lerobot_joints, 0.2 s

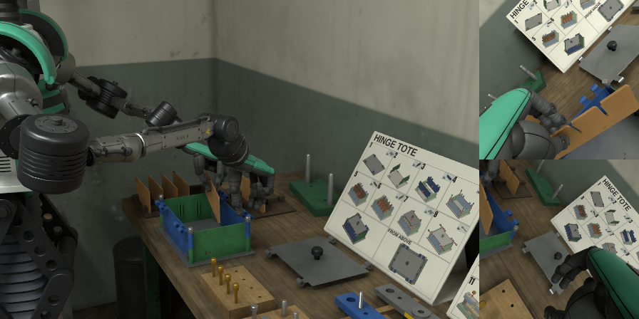R joints 52 69 -62 111 74 -50 3, 467 -227 202, 0 0 -100, 80 60 0, 31, tips 15 24 124, 24 70 125, 6 70 125, -10 40 66, -22 39 60. L joints 45 38 -71 117 15 -81 71, 441 62 143, 8 0 -100, -100 2 -8, 0, tips 15 -41 124, 23 -54 125, 6 -54 125, -10 -43 56, -22 -42 51. Torso joints 419. Base. Camera 208 -1320 664, 21 93 -31, 98 -22 0
{"right_j1.pos": 52.0, "right_j2.pos": 69.4, "right_j3.pos": -61.6, "right_j4.pos": 111.2, "right_j5.pos": 73.9, "right_j6.pos": -50.1, "right_j7.pos": 2.7, "right_grip.pos": 32, "right_thumb_x.pos": 14.7, "right_thumb_y.pos": 24.1, "right_thumb_z.pos": 123.8, "right_index_x.pos": 23.6, "right_index_y.pos": 70.1, "right_index_z.pos": 125.2, "right_middle_x.pos": 6.4, "right_middle_y.pos": 70.0, "right_middle_z.pos": 125.2, "right_ring_x.pos": -10.1, "right_ring_y.pos": 40.0, "right_ring_z.pos": 66.1, "right_little_x.pos": -21.8, "right_little_y.pos": 39.0, "right_little_z.pos": 59.7, "left_j1.pos": 45.2, "left_j2.pos": 38.4, "left_j3.pos": -71.2, "left_j4.pos": 116.7, "left_j5.pos": 15.3, "left_j6.pos": -80.5, "left_j7.pos": 71.4, "left_grip.pos": 0, "left_thumb_x.pos": 14.9, "left_thumb_y.pos": -40.7, "left_thumb_z.pos": 124.1, "left_index_x.pos": 22.9, "left_index_y.pos": -53.6, "left_index_z.pos": 125.1, "left_middle_x.pos": 5.7, "left_middle_y.pos": -53.9, "left_middle_z.pos": 125.0, "left_ring_x.pos": -10.0, "left_ring_y.pos": -43.0, "left_ring_z.pos": 55.9, "left_little_x.pos": -22.0, "left_little_y.pos": -42.1, "left_little_z.pos": 50.8, "t1.pos": 418.6, "forward.pos": 0.0, "left.pos": 0.0, "turn_left.pos": 0.0}

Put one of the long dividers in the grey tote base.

{"right_j1.pos": 52.0, "right_j2.pos": 69.4, "right_j3.pos": -61.6, "right_j4.pos": 111.2, "right_j5.pos": 73.9, "right_j6.pos": -50.1, "right_j7.pos": 2.7, "right_grip.pos": 33, "right_thumb_x.pos": 14.8, "right_thumb_y.pos": 23.8, "right_thumb_z.pos": 123.9, "right_index_x.pos": 23.5, "right_index_y.pos": 70.1, "right_index_z.pos": 125.1, "right_middle_x.pos": 6.4, "right_middle_y.pos": 70.3, "right_middle_z.pos": 125.2, "right_ring_x.pos": -10.2, "right_ring_y.pos": 40.3, "right_ring_z.pos": 66.1, "right_little_x.pos": -21.5, "right_little_y.pos": 39.0, "right_little_z.pos": 59.8, "left_j1.pos": 45.2, "left_j2.pos": 37.0, "left_j3.pos": -72.6, "left_j4.pos": 115.2, "left_j5.pos": 13.6, "left_j6.pos": -82.4, "left_j7.pos": 74.6, "left_grip.pos": 0, "left_thumb_x.pos": 17.1, "left_thumb_y.pos": -56.9, "left_thumb_z.pos": 117.7, "left_index_x.pos": 21.5, "left_index_y.pos": -44.7, "left_index_z.pos": 122.4, "left_middle_x.pos": 5.3, "left_middle_y.pos": -47.1, "left_middle_z.pos": 121.4, "left_ring_x.pos": -10.3, "left_ring_y.pos": -42.4, "left_ring_z.pos": 56.1, "left_little_x.pos": -21.5, "left_little_y.pos": -41.8, "left_little_z.pos": 50.8, "t1.pos": 418.8, "forward.pos": 0.0, "left.pos": 0.0, "turn_left.pos": 0.0}
